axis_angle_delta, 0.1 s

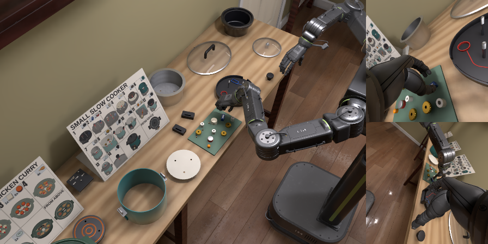R 383 -61 202, 0 0 -100, 34 94 0, 81, tips 13 -10 103, 18 89 104, 3 90 105, -11 90 102, -24 88 86. L 570 212 60, 0 0 -100, -98 -22 0, 28, tips 13 -19 104, 20 -59 106, 5 -60 105, -8 -34 55, -18 -33 50. Base. Camera 127 1222 1399, 34 -50 -80, -83 -56 0

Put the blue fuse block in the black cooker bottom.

right position: 0.0 0.0 0.0; thumb: 0.0 0.0 0.0; index: 0.0 0.0 0.0; middle: 0.0 0.0 0.0; ring: 0.0 0.0 0.0; little: 0.0 0.0 0.0
left position: -0.4 0.3 0.3; rotation: 0.00 0.03 1.00 1.0; gripper: 2.8; thumb: 0.0 0.0 0.0; index: 0.0 0.0 0.0; middle: 0.0 0.0 0.0; ring: 0.0 -0.1 0.1; little: 0.0 0.0 0.0
